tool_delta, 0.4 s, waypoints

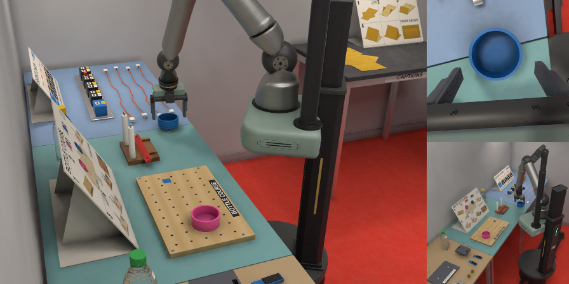R -154 763 1689, -2 99 16, 98 -1 20, 102. Base. Camera 1546, 1 46 89, 100 -1 0

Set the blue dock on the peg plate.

R521498503501481500500 B500500500
